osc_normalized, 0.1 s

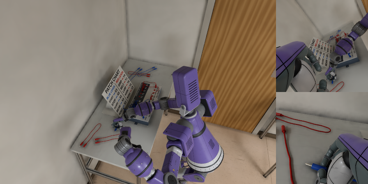R 606 177 -2, -8 44 -89, 98 19 0, 0, tips 18 34 106, 19 56 108, 6 44 65, -10 41 58. L 288 380 418, 16 -21 -96, -58 77 -27, 11, tips 18 -29 107, 17 -65 108, 6 -43 74, -10 -40 66. Base. Camera -165 882 1466, 43 -57 -70, -80 -59 -1

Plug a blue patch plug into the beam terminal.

[0.002, 0.003, 0.016, 0.000, 0.000, 0.000, 1.00, 0.000, 0.000, 0.000, 0.000, 0.000, 0.000, 0.000, 0.000, 0.000, 0.000, 0.000, 0.000, 0.000, 0.000, 0.000, 0.000, 0.000, 0.000, 0.77, 0.000, 0.000, 0.000, 0.000, 0.000, 0.000, 0.000, 0.000, 0.000, 0.000, 0.000, 0.000, 0.000, 0.000, 0.000]
